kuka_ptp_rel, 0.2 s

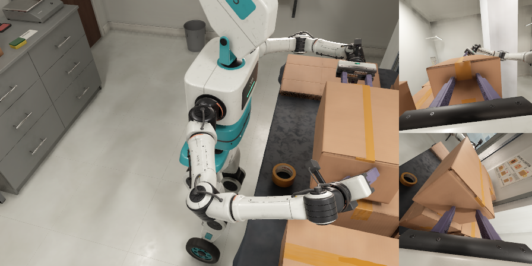R joints 87 70 -60 76 -45 78 -107, 545 -318 503, 38 81 -44, 69 7 72, 63. L joints 68 49 -55 97 -33 46 -63, 508 34 506, 10 -99 0, -99 -10 0, 64. Torso joints 402. Base. Camera 380 -966 1248, -30 63 -71, 93 38 -6

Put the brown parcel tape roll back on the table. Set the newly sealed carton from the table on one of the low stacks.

R: GRIP(63.9)
L: PTP_REL {A1 -0.01, A2 -0.02, A3 0.01, A4 -0.05, A5 0.01, A6 0.03, A7 -0.03}
L: GRIP(64.0)
SET_base({forward -0.3, left -0.1, turn_left -0.05})
